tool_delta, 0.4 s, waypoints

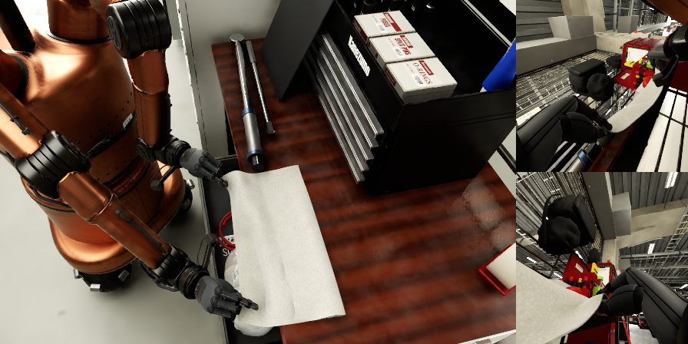R -3 703 224, 94 15 -32, -4 -84 -54, 0, tips 12 32 105, 14 42 105, 5 37 54, -8 34 49. L -68 694 488, 83 41 -38, -25 88 41, 0, tips 6 -40 103, 15 -41 105, 5 -38 53, -8 -37 47. Camera 1417, 1 80 60, 100 -1 0

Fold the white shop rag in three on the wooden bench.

R501503501502499497501t502518493i503486494m500500499r500501498 L499497499497499498500t508490497i502511495m500500500r500500500
